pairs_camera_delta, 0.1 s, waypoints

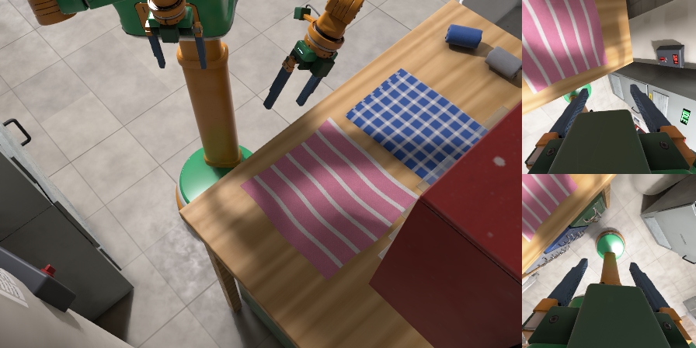R -170 -242 1022, 3 48 87, -100 -3 6, 80. L 51 -149 961, -41 63 66, -76 16 -62, 80. Camera 1906, -3 -48 -87

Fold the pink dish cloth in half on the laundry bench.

R: position x=+0 y=+1 z=+0 rotation rx=+0.0 ry=+0.0 rz=+0.0 | L: position x=-4 y=+58 z=+0 rotation rx=+2.6 ry=-13.1 rz=-5.5
